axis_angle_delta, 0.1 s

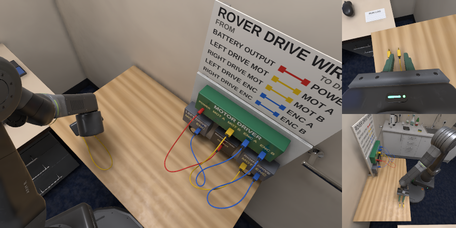R 461 -222 85, 62 13 -77, 22 -98 0, 27. Camera -67 -296 843, 45 -30 -84, -47 -88 6

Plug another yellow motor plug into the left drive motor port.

position: 1.6 0.5 -2.4; rotation: 0.10 -0.03 0.99 0.8
